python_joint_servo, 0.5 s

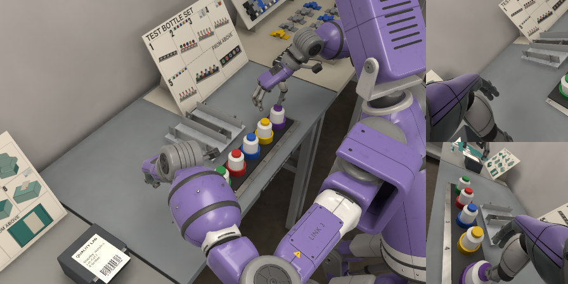R joints 94 64 -62 129 77 -64 13, 437 -135 102, 0 0 -100, 64 77 0, 47, tips 15 15 125, 24 77 126, 6 77 126, -10 40 65. L joints 124 91 -86 121 -95 62 -164, 451 346 152, 0 0 -100, -96 27 0, 80, tips 15 1 124, 24 -94 126, 6 -94 125, -10 -40 66. Torso joints 399. Base. Camera -17 792 922, 42 -58 -70, -81 -58 -1
right.servo_j([1.637, 1.123, -1.086, 2.257, 1.344, -1.118, 0.229])
right.gripper.move(0.047)
right.move_thumb(0.015, 0.015, 0.125)
right.move_index(0.024, 0.077, 0.126)
right.move_middle(0.006, 0.077, 0.126)
right.move_ring(-0.010, 0.040, 0.065)
left.servo_j([2.172, 1.595, -1.509, 2.116, -1.665, 1.089, -2.855])
left.gripper.move(0.080)
left.move_thumb(0.015, 0.001, 0.124)
left.move_index(0.024, -0.094, 0.126)
left.move_middle(0.006, -0.094, 0.125)
left.move_ring(-0.010, -0.040, 0.066)
torso.move(0.399)
base.move(0.000, 0.000, 0.000)

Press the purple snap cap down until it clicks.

right.servo_j([1.600, 1.122, -1.101, 2.249, 1.305, -1.086, 0.221])
right.gripper.move(0.034)
right.move_thumb(0.015, 0.018, 0.124)
right.move_ring(-0.010, 0.040, 0.066)
left.servo_j([2.172, 1.590, -1.509, 2.112, -1.665, 1.090, -2.854])
left.gripper.move(0.079)
left.move_thumb(0.015, 0.000, 0.124)
left.move_index(0.024, -0.093, 0.126)
